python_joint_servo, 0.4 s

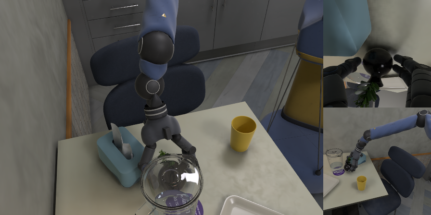R joints -61 134 40 89 -31 24 -11, 936 -358 43, 30 39 -87, -87 48 -9, 87, tips 0 -55 177, 15 55 178, -15 55 178. Torso joints 493. Camera 1302 -130 716, -60 -40 -69, -52 86 -5
arm.servo_j([-1.057, 2.337, 0.703, 1.552, -0.545, 0.415, -0.196])
arm.gripper.move(0.087)
arm.move_thumb(0.000, -0.055, 0.177)
arm.move_index(0.015, 0.055, 0.178)
arm.move_middle(-0.015, 0.055, 0.178)
torso.move(0.493)

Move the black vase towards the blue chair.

arm.servo_j([-1.057, 2.337, 0.703, 1.552, -0.546, 0.416, -0.196])
arm.gripper.move(0.075)
arm.move_thumb(0.000, -0.049, 0.177)
arm.move_index(0.015, 0.047, 0.178)
arm.move_middle(-0.015, 0.047, 0.178)
